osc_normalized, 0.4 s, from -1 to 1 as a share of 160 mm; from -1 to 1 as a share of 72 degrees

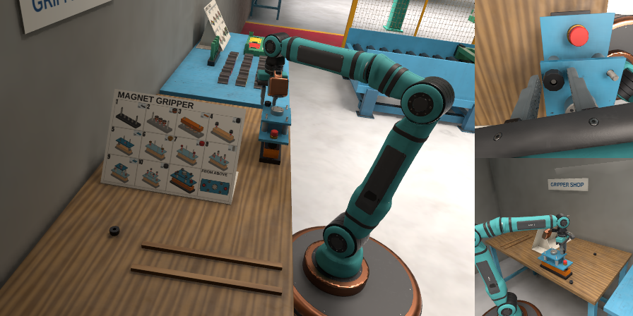R 387 -317 169, 0 0 -100, -100 -3 0, 36. Base. Camera 623 1075 745, -9 -85 -52, -99 4 11

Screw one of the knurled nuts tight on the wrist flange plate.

[0.001, 0.002, 0.000, 0.000, -0.006, -0.547, 1.00, 0.000, 0.000, 0.000]
